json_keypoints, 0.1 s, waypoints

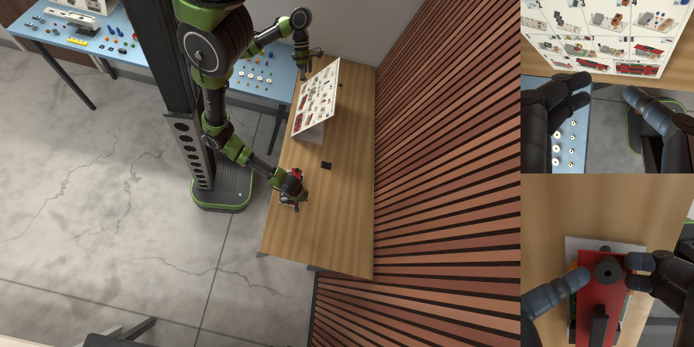R 409 -333 45, -5 0 -100, -100 -4 5, 31, tips 0 -24 130, 12 24 130, -12 23 131. L 404 187 352, 43 16 -89, -14 -96 -24, 32, tips 0 25 146, 12 -24 147, -12 -24 147. Base. Camera 168 -653 1069, 7 40 -91, 99 7 11
{"right": {"points": [414.9, -333.3, 164.4, 434.4, -332.3, 43.3, 383.7, -334.4, 45.8], "thumb": [0.0, -24.4, 129.5], "index": [11.5, 23.6, 130.3], "middle": [-11.5, 23.4, 130.8]}, "left": {"points": [352.3, 167.6, 458.5, 400.1, 161.9, 345.5, 407.6, 212.1, 358.3], "thumb": [0.0, 25.2, 145.5], "index": [11.5, -24.1, 146.8], "middle": [-11.5, -24.4, 146.8]}, "base": [0.0, 0.0, 0.000]}

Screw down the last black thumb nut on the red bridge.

{"right": {"points": [413.6, -329.7, 169.8, 427.1, -314.9, 48.8, 392.7, -351.9, 51.0], "thumb": [0.0, -25.0, 129.1], "index": [11.5, 23.4, 130.3], "middle": [-11.5, 23.2, 130.8]}, "left": {"points": [352.4, 168.6, 458.4, 400.1, 162.0, 345.3, 407.9, 212.8, 358.1], "thumb": [0.0, 26.3, 145.0], "index": [11.5, -24.8, 146.1], "middle": [-11.5, -24.8, 146.0]}, "base": [0.4, -0.1, 0.000]}
